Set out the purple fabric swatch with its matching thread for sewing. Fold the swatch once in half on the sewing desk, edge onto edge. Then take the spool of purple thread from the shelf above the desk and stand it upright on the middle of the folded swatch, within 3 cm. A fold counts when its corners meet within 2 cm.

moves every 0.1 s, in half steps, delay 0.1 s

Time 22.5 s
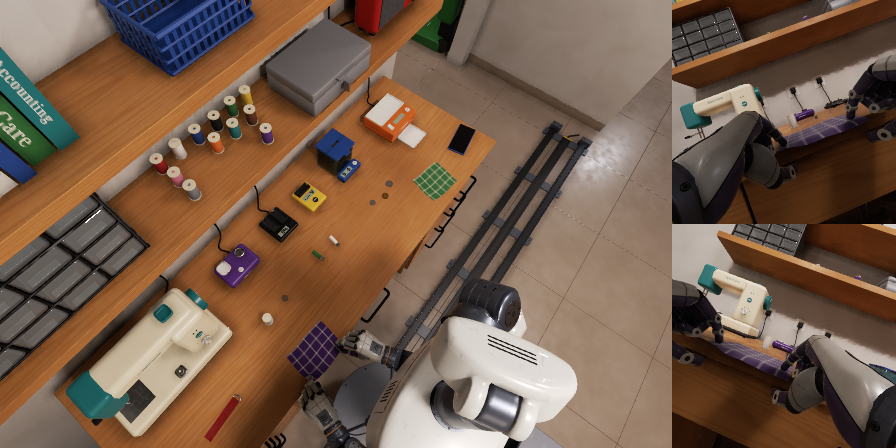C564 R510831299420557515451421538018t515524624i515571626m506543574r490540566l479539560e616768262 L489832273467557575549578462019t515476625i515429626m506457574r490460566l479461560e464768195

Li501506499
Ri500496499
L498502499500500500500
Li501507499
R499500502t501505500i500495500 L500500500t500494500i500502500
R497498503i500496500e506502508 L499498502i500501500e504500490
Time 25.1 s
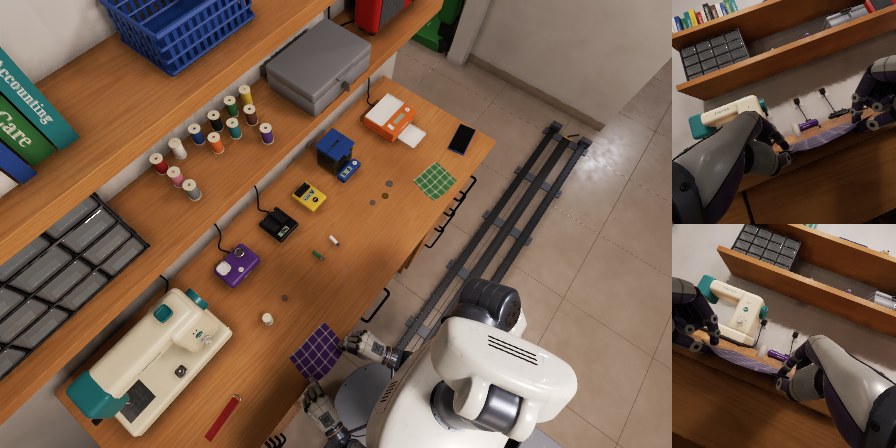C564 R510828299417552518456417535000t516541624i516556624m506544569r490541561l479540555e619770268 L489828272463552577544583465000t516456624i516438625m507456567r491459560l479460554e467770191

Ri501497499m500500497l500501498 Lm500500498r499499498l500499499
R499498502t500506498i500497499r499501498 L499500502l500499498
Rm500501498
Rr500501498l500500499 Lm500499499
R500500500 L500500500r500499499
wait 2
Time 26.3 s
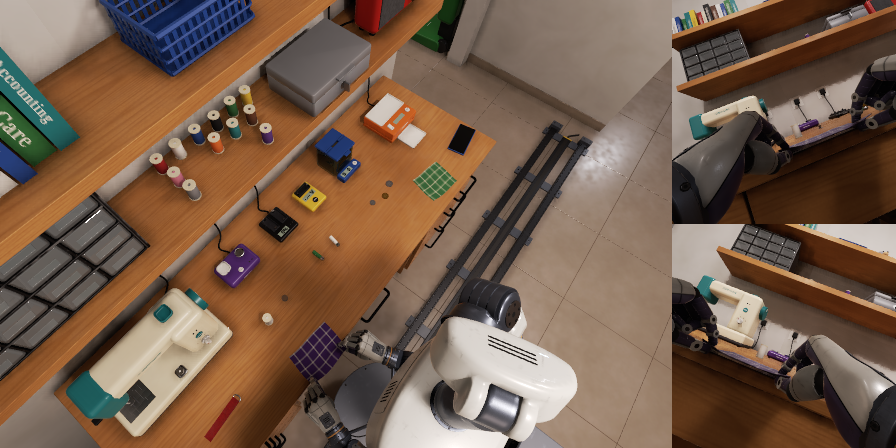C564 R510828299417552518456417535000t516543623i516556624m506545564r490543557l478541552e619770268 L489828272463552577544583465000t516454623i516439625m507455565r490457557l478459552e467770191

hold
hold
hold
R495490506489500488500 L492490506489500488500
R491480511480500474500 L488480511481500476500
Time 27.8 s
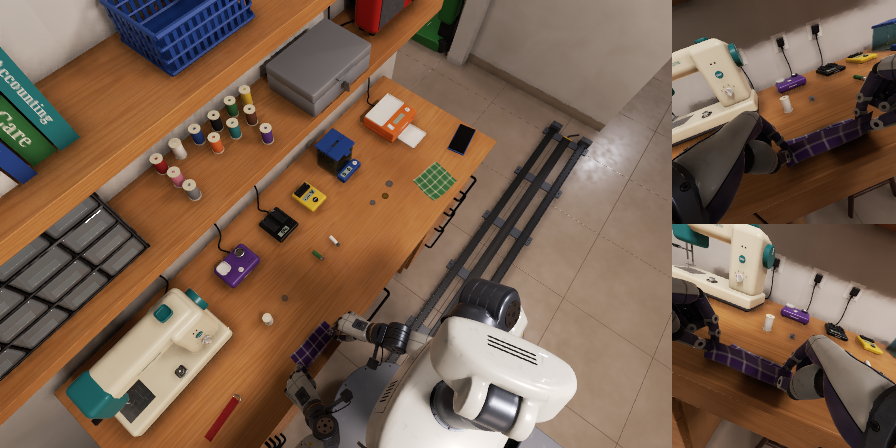C564 R504819306457589486425473560000t515544624i516557625m506544567r490541560l479540554e622770271 L481819280503589545575527440000t516454624i515439625m507456566r490458559l478460554e449751186

R480498523475500468500t500503499e458548591 L477498523475500468500e465462525
R479502521474500469500t500504499i501496499e452544604 L476500524474500469500t500497499i500502499
R479506521475500468500m500500499r500500499e445536612 L475506523474500469500t500496499i501503499m499500499r500500499l500500499
R479510521474500466500t500505498i501495498l500501499e440528615 L475508523475500468500i501504499r500500498
R482514521474500466500m500501498r499501498e436520604 L477512523475500468500t500496499m500500498l500499498
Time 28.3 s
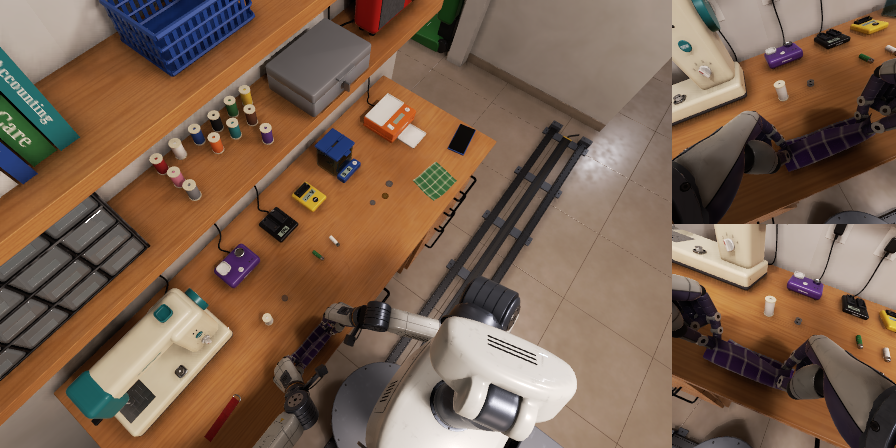C564 R500819311485592464422511562000t515545624i516557625m506544567r490541559l479540554e608782299 L476819285531592523578489438000t516453623i516438625m506456567r490458560l478460554e439739194

R483518520475500468500m500501498l500501499 L479516521474500469500r500500498
R484520518475498468500l500500499 L480520520474500469500
R486520517475498471500t500504499i500496499e437506545 L483520517475500471500m500500499r500499499
R491512511485500481500i500495499e460502537 L488514511484500478500
R498506506494500492500e486500519 Lt500495498
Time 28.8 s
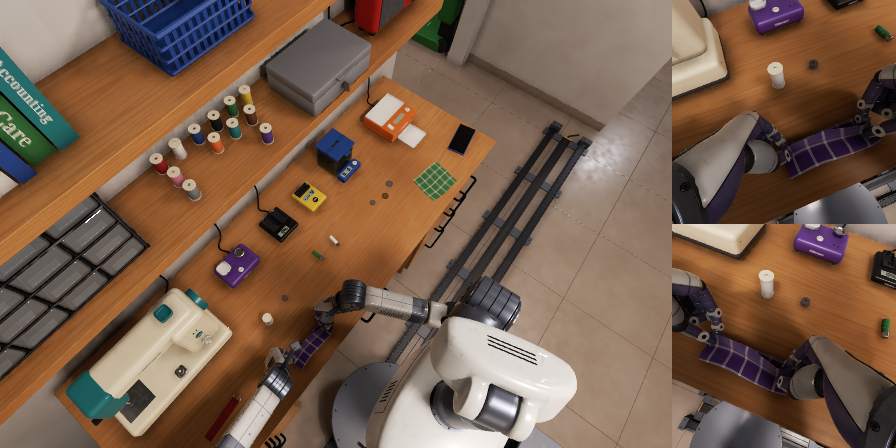C564 R497824314507584446429542557000t515545624i516557625m506545565r490542558l478541553e593784313 L472823289554584505571459443000t516453624i516439625m507456565r490457558l478459553e433732206

Ri501496499 Lt500496499i500503499
Rt500502499i500497499m500500501 Lt500498499i500501499m500500501r500501501
Rm500499502r500500501l501500501 Lm500500502l501501501
Rr500499502l501499502 Lr500501502l501501502
Li500502500m500500502
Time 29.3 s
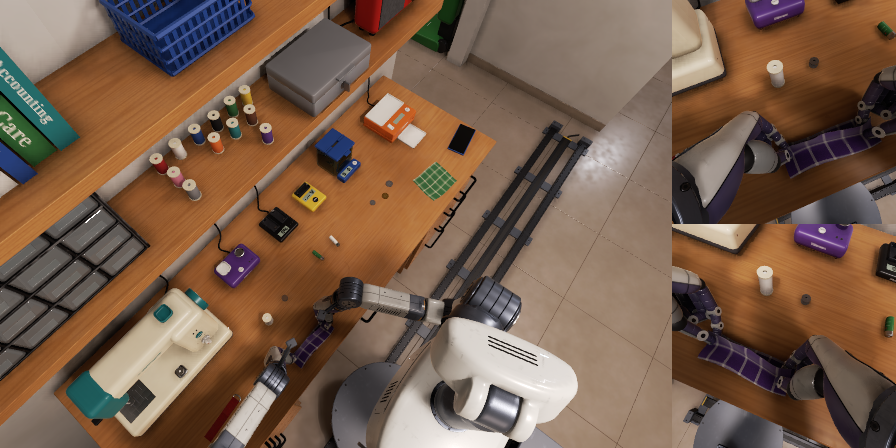C564 R497824314508584446429543556000t515544624i516557625m507544566r490542559l478541553e592784314 L472823289554584505571458443000t516453624i516438624m507456566r490458559l479459553e433732206

Rm500500501 Ll500500501
L498500499
hold
hold
hold
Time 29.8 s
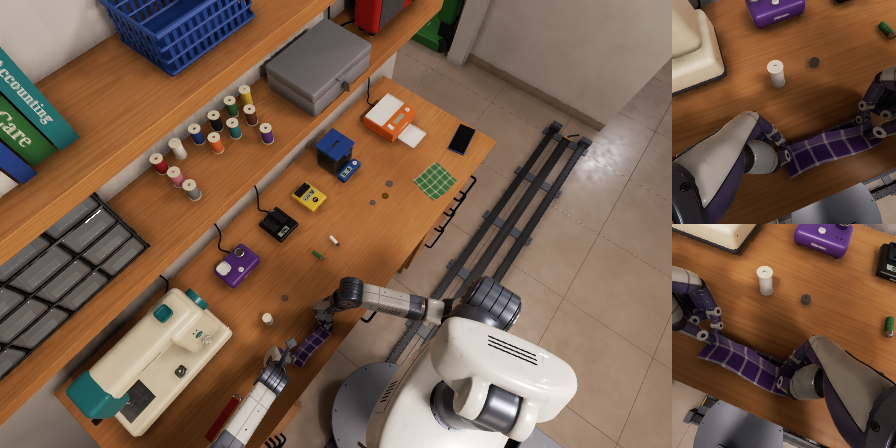C564 R497824314508584446429543556000t515544624i516557625m507544568r490541560l479540555e592784314 L472823289554584505571458443000t516453623i516438625m507456568r490459560l479460554e433732206

hold
L500500500
hold
R500500503 L503500503
R503500508 L505500507
R505500510 L506500508
hold
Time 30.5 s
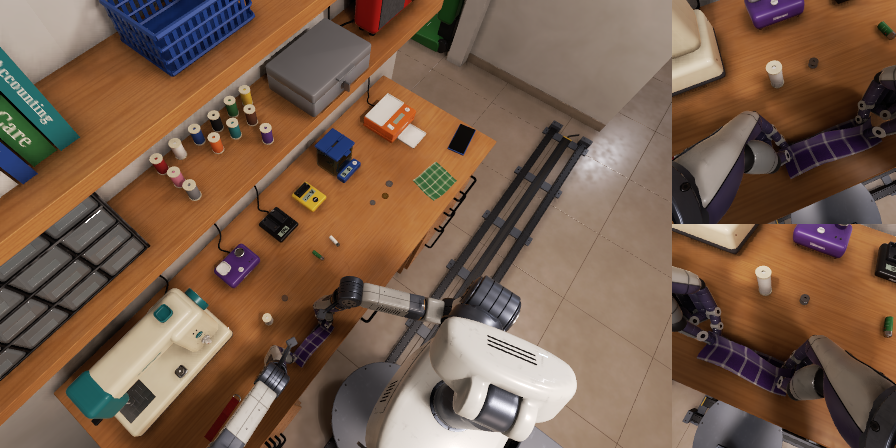C564 R497824315508584446429543556000t515544624i516557625m507544568r490541560l479540555e593784314 L473824290554584505571458443000t516453623i516438625m507456568r490459560l479460554e433732207

hold
hold
hold
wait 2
L502500501
hold
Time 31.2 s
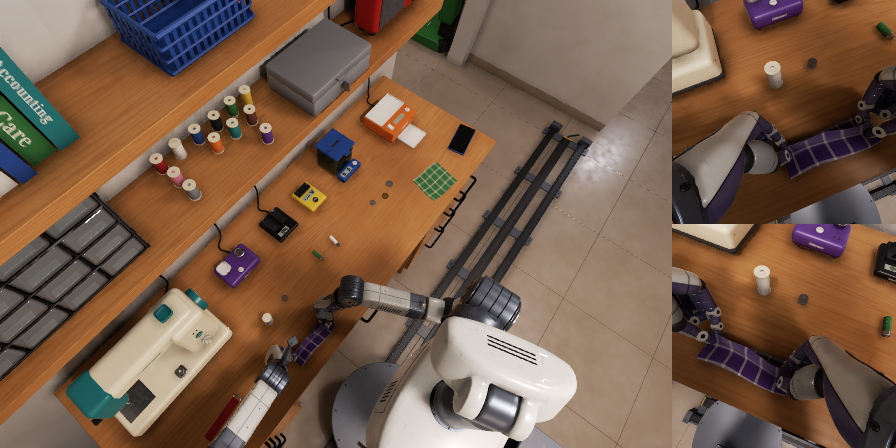C564 R497824315508584446429543556000t515544624i516557625m507544568r490541560l479540555e593784315 L473824290554584505571458443000t516453623i516438625m507456568r490459560l479460554e433733208

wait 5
Rt500501500i500499500m500500501r500500501 Lt499500500i500501500m500500501r500500501l500500501
R499498502t500493501i500504500m500500502r500500502l500500502 L500498500t500509501i500498500m500500502r500500502l500500502
Rt500484501i499510500m500501504r500498503 Lt499519501i499494500m499500505r500499503l500501504
Rt500481500i499512500r500498504 Lt499521501i499492501m499500505r500499503
Rm500500502l500500502 Lt500515500m500501504r500500502l501501503
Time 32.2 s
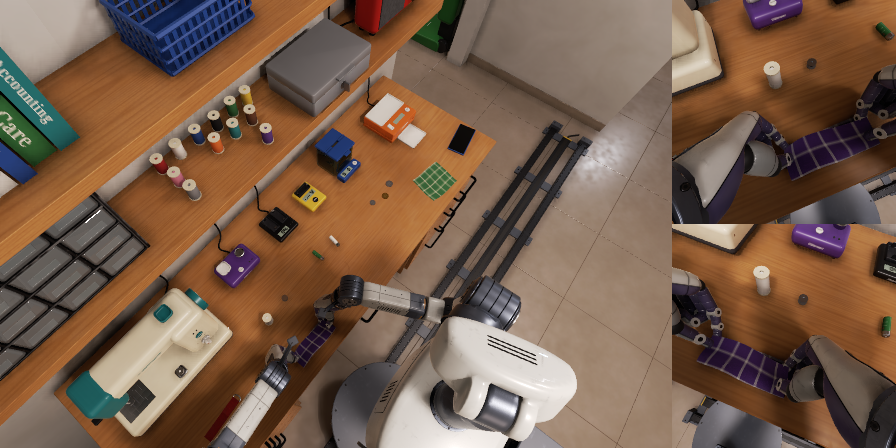C564 R497823316508584446429543556000t515537625i516561625m507544570r490540562l478540556e593784315 L473823291554584505571458443000t515461624i516436625m507456570r490458562l478460557e433733208

Rm500500502r500500502 Li500497500m500500502
Rt500498500r500501501l500500502 Lr500501501
Rr500501501 Lt500501500
Rm499499501 Lr500501501
Rl501499501 Lr500501501
